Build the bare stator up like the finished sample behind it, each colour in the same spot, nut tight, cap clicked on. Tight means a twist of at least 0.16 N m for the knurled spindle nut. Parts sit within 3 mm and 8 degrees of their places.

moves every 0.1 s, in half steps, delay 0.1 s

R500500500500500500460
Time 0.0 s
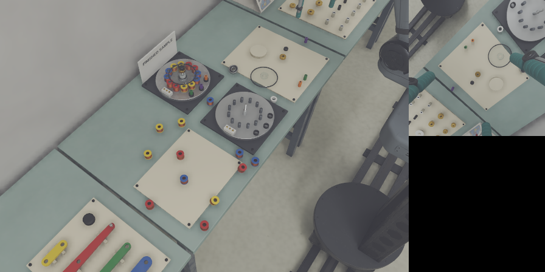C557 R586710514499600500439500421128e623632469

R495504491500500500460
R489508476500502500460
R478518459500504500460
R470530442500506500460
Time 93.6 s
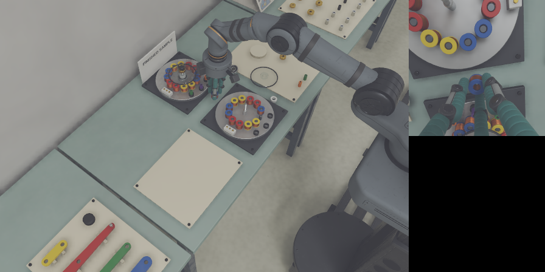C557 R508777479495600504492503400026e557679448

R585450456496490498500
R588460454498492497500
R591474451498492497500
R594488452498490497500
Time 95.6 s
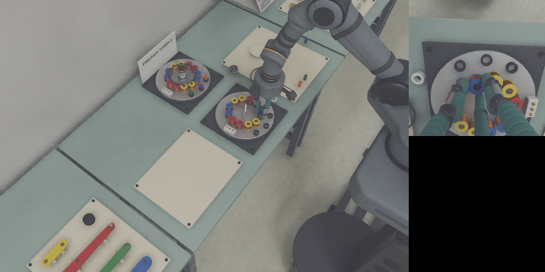C557 R549783458496600501513502401026e577657445

R502520499
R500514500500500500515
R500506500500500500508
R500502500
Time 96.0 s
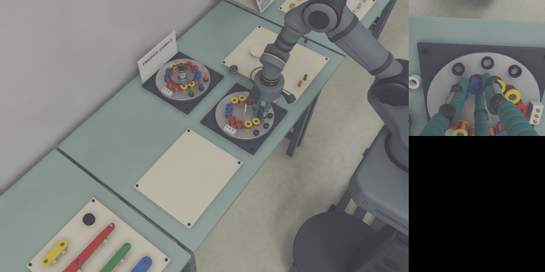C557 R549787458496600501513502401029e575660446

hold
hold
hold
R500484500
R502472503500500500496
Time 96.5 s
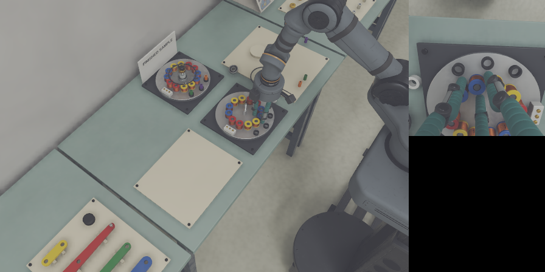C557 R549787458496600501513502401035e575660446

R519470518
R538476539
R556482558
R567486569499500498500
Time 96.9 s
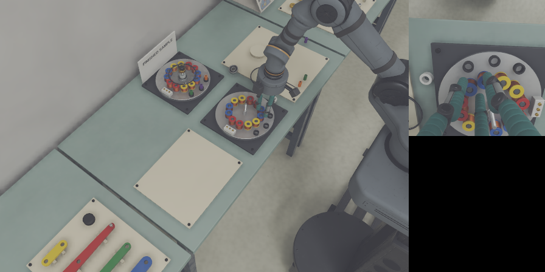C557 R553781462496600502513502401031e580656447

R572490573
R571494574499498498500
R572496576
R572500576500500497500
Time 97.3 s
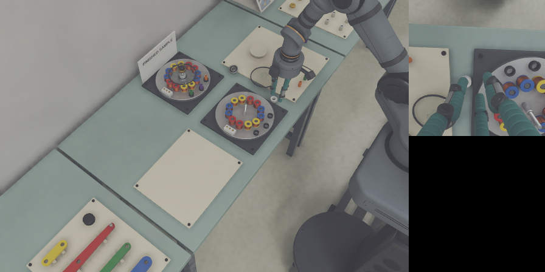C557 R568778478497600501513501401031e593654458

R571502574500500497500
R571506574
R571510574500500497500
R568514571
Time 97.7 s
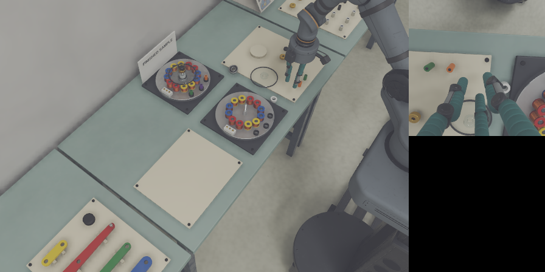C557 R584779495498600500514500401031e605657468

R557518560
R542520544
R525516526502498499500
R513510513500498497500
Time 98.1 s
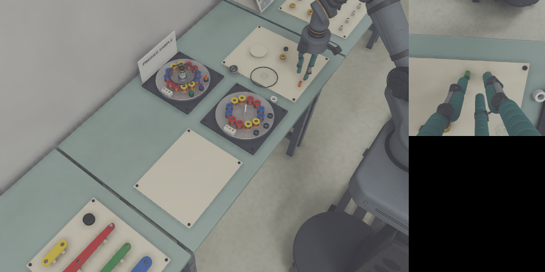C557 R597783508499600500514500401031e614663476

R505504506
hold
hold
hold
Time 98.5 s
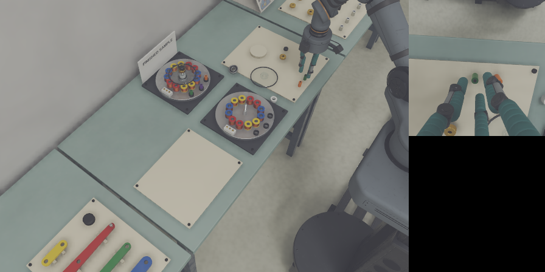C557 R599784510500600499515499401031e614664477

R501510502
R505522503
R505530503
R501532502501500502476
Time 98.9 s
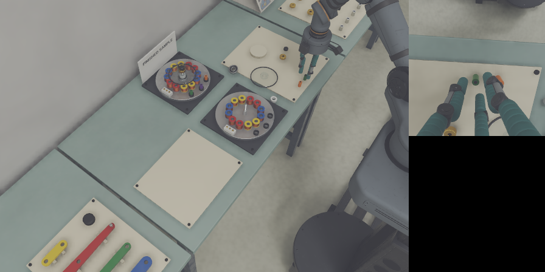C557 R599786510500600500515500401031e614666478

R500524500
R500510500
hold
hold
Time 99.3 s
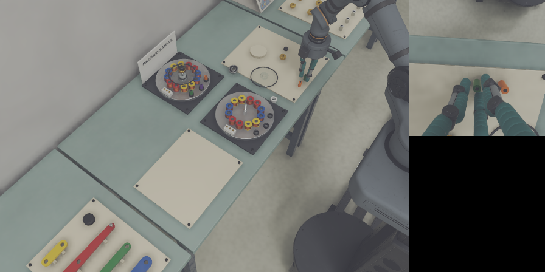C557 R600791510500600500515500401017e614669480

hold
hold
hold
R500490500
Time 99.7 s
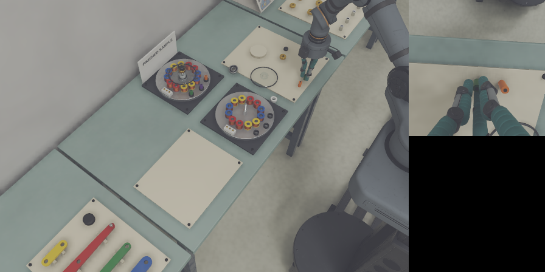C557 R600791510500600500515500401012e614669480

R498480497
R492470486
R482462476
R464458457499500498500
